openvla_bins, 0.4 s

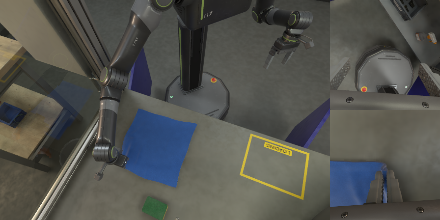R -204 241 940, 9 41 91, -93 -28 22, 5. L 529 -221 980, -9 68 73, -91 25 -34, 110. Camera 1666, -9 -46 -88

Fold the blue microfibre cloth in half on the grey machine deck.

159 117 79 142 122 130 10 128 128 128 128 128 128 255
